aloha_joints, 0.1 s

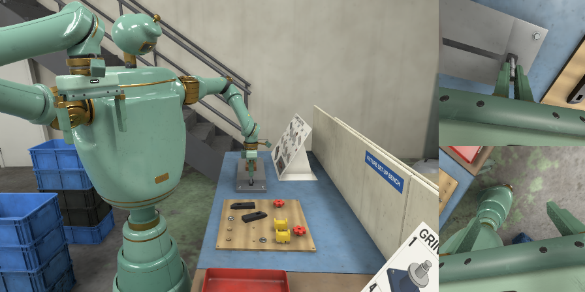R joints 141 65 -106 123 -105 128 -168, 328 -291 451, 0 0 -100, 0 -100 0, 110. L joints 85 104 -126 123 80 -62 83, 201 472 71, 0 0 -100, 63 -77 0, 9. Torso joints 404. Base. Camera 925 -584 588, -63 73 -28, 76 64 -4
[1.482, 1.810, -2.192, 2.147, 1.403, -1.074, 1.457, 0.08, 2.461, 1.142, -1.846, 2.140, -1.841, 2.242, -2.934, 1.00, 0.404, 0.000, 0.000, 0.000]

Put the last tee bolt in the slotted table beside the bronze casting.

[1.464, 1.824, -2.183, 2.134, 1.405, -1.052, 1.414, 0.00, 2.461, 1.141, -1.845, 2.141, -1.840, 2.242, -2.932, 1.00, 0.404, 0.000, 0.000, 0.000]
